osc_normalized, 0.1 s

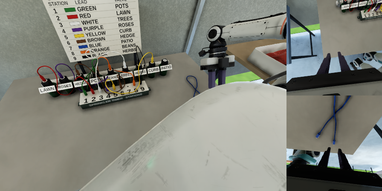R 168 -539 84, -53 31 -79, -50 -87 0, 32. L 429 366 270, 31 -15 -94, -44 -90 0, 32. Base. Head -41 50. Camera 128 -51 494, 48 -43 -76, -66 -75 0

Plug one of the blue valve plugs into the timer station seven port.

[0.021, 0.007, 0.000, 0.000, 0.000, 0.015, 0.50, 0.017, -0.016, 0.001, 0.000, 0.001, -0.011, 0.51, 0.000, 0.000, -0.017, 0.000, 0.000]
